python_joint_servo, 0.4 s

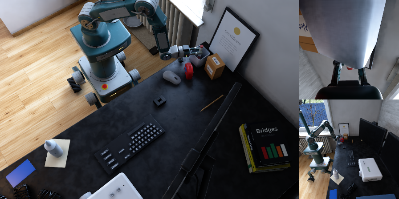R joints -41 54 114 157 77 4, 434 455 100, 46 89 -5, -89 46 0, 15. Camera 1114 -317 1435, -38 24 -89, 54 84 0
arm.servo_j([-0.708, 0.950, 1.995, 2.744, 1.347, 0.073])
arm.gripper.move(0.015)

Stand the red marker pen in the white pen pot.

arm.servo_j([-0.709, 0.959, 1.990, 2.744, 1.350, 0.071])
arm.gripper.move(0.000)
